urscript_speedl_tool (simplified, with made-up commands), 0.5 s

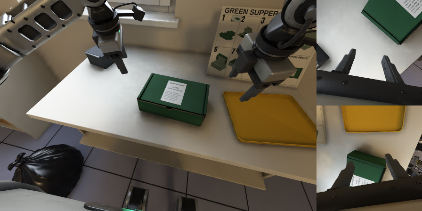R 225 241 272, 8 97 25, 12 23 -96, 70. L -117 244 388, 8 97 25, 13 24 -96, 60. Base. Camera 426, 0 77 63, 100 0 0

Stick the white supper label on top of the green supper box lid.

halt
